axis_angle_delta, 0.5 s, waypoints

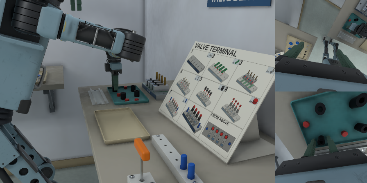R 426 15 29, 0 0 -100, -20 -98 0, 37. L 330 279 391, 0 0 -100, 0 -100 0, 110. Base. Camera -52 -1196 381, 42 86 -28, 90 -44 -1

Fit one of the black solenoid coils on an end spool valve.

right position: 0.0 0.0 0.0; gripper: 1.4
left position: 0.0 0.0 0.0
base: 0.0 0.0 0.0
